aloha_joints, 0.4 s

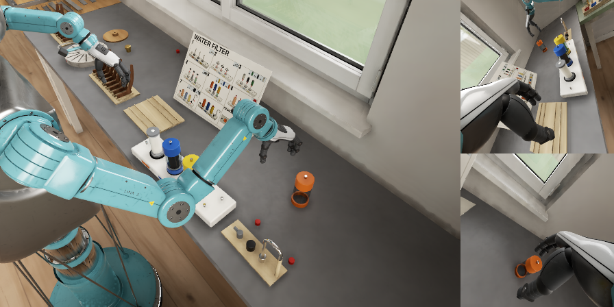R joints 38 20 1 89 7 -88 16, 577 -386 218, -1 0 -100, 93 -36 0, 78, tips 15 0 124, 23 93 125, 6 93 125. L joints 73 73 -81 117 87 -47 -13, 422 252 234, 0 0 -100, -58 82 0, 62, tips 15 -8 125, 24 -85 126, 6 -85 126. Torso joints 384. Base. Camera 2 -773 948, 48 49 -73, 71 -70 0
[1.277, 1.268, -1.406, 2.047, 1.525, -0.821, -0.235, 0.65, 0.015, -0.008, 0.125, 0.024, -0.085, 0.126, 0.006, -0.085, 0.126, 0.663, 0.351, 0.019, 1.547, 0.131, -1.533, 0.278, 0.82, 0.015, 0.000, 0.124, 0.023, 0.093, 0.125, 0.006, 0.093, 0.125, 0.384, 0.000, 0.000, 0.000]

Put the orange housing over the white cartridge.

[1.277, 1.268, -1.406, 2.047, 1.526, -0.821, -0.236, 0.65, 0.015, -0.008, 0.125, 0.024, -0.086, 0.126, 0.006, -0.086, 0.126, 0.870, 0.420, 0.026, 1.065, 0.259, -1.255, 0.041, 0.82, 0.015, -0.001, 0.124, 0.023, 0.093, 0.125, 0.006, 0.094, 0.125, 0.384, 0.000, 0.000, 0.000]
